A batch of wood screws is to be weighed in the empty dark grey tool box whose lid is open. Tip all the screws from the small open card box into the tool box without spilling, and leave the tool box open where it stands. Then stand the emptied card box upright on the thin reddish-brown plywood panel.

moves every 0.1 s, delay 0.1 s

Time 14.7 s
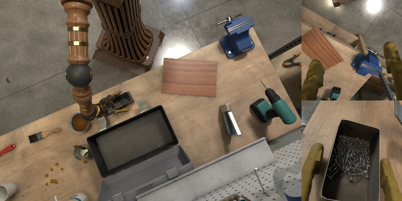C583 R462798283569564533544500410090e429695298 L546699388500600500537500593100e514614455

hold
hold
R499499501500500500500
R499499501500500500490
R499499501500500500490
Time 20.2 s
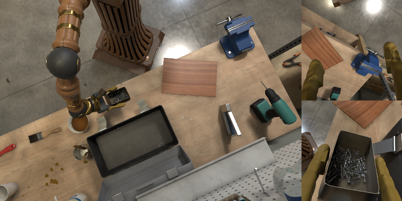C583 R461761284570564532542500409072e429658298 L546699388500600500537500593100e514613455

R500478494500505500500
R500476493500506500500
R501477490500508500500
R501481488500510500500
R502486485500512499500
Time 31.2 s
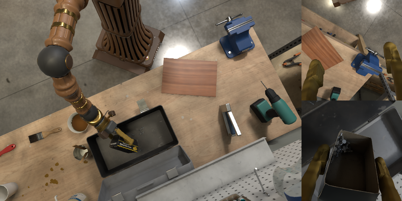C583 R470749229564544438566426515072e423656299 L546699388500600500537500593100e514614455

R496494504494500495500
R496495504495500496500
R497495503496500497500
R498496503497500497500
hold
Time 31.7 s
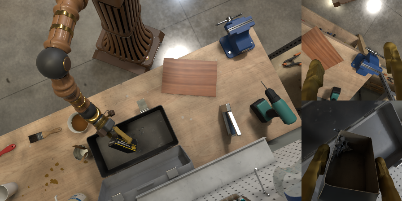C583 R469748230567536435561424521072e421659299 L546699388500600500537500593100e514614455

hold
hold
hold
hold
hold
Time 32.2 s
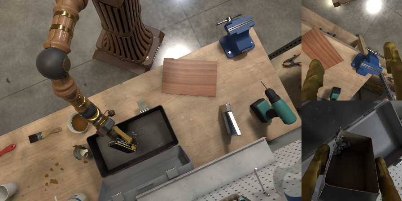C583 R469747230567534434560423522072e420660298 L546699388500600500537500593100e514614455

hold
hold
hold
hold
hold
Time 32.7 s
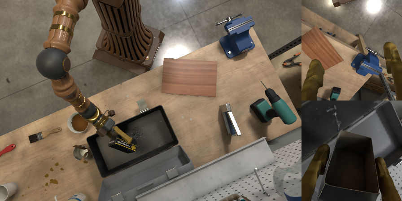C583 R469747230567534434560423522072e420660298 L546699388500600500537500593100e514614455

hold
hold
hold
hold
hold
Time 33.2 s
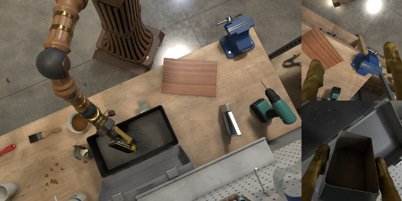C583 R469747230567534434560423522072e420660298 L546699388500600500537500593100e514614455

hold
hold
hold
hold
hold
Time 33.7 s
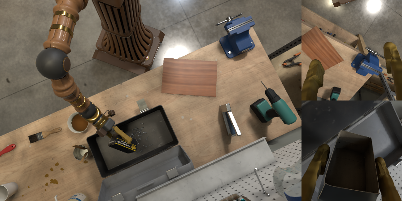C583 R469747230567534434560423522072e420660298 L546699388500600500537500593100e514614455

hold
hold
R498497502501500499500
R498496502502500499500
R498495503504501498500
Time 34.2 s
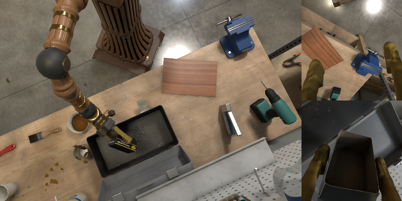C583 R469747230567534435560422521072e420660298 L546699388500600500537500593100e514614455

R498494503506502497500
R500494504509502495500
R501493504511503495500
R502493505513503494500
R503492506514504493500
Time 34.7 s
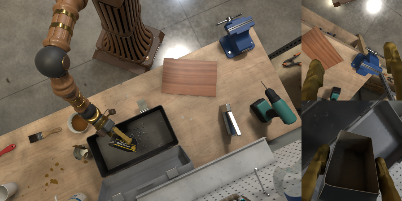C583 R470746230567539437556417509072e421657299 L546699388500600500537500593100e514614455

R504492508515504493500
R505493508516505493500e499497501
R505494509516505493500
R505494510516505492500
R506494510515505492500e507499499
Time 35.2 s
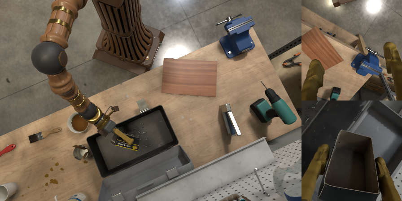C583 R472744233568546442546412485072e421653300 L546699388500600501537500593100e514614455

R507496511515505492500e513499499
R508497512515505493500
R508498513516505493500
R509496513516505492500
R510497514516505492500
